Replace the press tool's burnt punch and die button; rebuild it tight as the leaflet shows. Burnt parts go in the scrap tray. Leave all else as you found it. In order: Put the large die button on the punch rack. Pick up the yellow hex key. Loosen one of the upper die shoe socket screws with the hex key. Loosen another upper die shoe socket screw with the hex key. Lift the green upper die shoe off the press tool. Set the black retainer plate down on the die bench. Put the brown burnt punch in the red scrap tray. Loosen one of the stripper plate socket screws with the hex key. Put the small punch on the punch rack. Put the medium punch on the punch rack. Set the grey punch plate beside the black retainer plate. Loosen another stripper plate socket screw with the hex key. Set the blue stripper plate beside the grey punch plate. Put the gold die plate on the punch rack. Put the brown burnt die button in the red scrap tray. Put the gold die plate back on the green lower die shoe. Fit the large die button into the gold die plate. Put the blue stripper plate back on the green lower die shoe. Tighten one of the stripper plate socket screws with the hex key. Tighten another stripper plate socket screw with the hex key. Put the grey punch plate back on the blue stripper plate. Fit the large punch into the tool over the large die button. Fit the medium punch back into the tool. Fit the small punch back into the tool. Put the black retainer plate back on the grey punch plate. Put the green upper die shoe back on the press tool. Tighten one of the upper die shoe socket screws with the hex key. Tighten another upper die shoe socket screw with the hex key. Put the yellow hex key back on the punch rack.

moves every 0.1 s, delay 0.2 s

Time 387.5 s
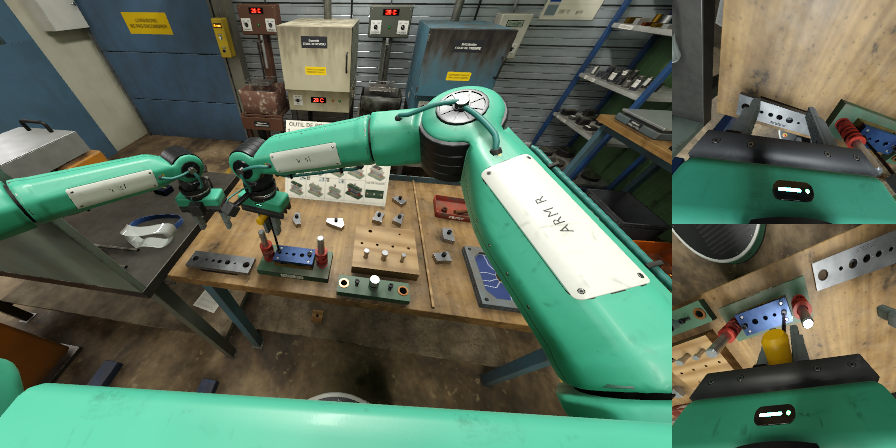C546 R460615353500600501402500521019e545536324 L408627367500600500600500503068e358556291 E503546

R501499499501446500500
R501499499500446500500
R501499499500446500500
R501499498500445501500
R502499499501445501500
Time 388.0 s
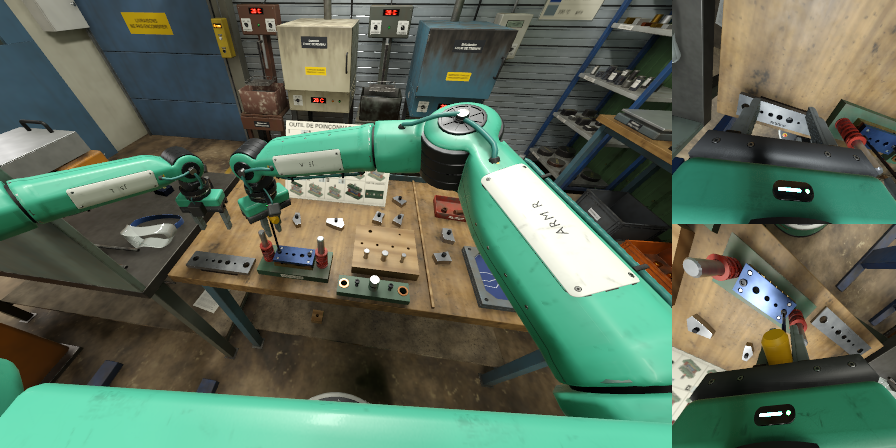C546 R460616353500600501430500428019e547541326 L408628367500600499600500503068e358556291 E503546

R501498499501446501500
R501499499501446500500
R501499499501446500500e498504500
R501499499501446500500
R501499498500445500500
